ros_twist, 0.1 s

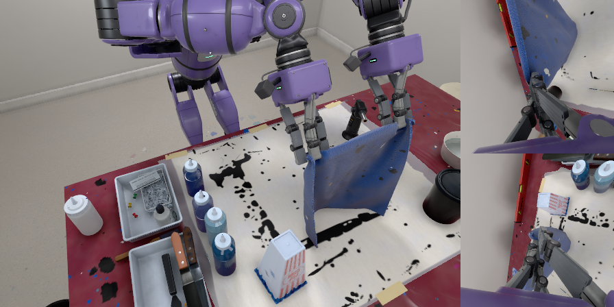R 788 -40 297, 59 0 -81, -81 1 -59, 0. L 791 172 299, 59 -1 -81, -81 0 -59, 0. Camera 1089 -334 708, -64 26 -72, 40 92 -3

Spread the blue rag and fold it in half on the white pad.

right_twist: {linear: {x: 0.060, y: -0.008, z: 0.068}, angular: {x: -0.07, y: -0.22, z: 0.03}}
right_gripper: {position: 0.000}
left_twist: {linear: {x: 0.049, y: -0.001, z: 0.062}, angular: {x: 0.03, y: -0.26, z: -0.04}}
left_gripper: {position: 0.000}
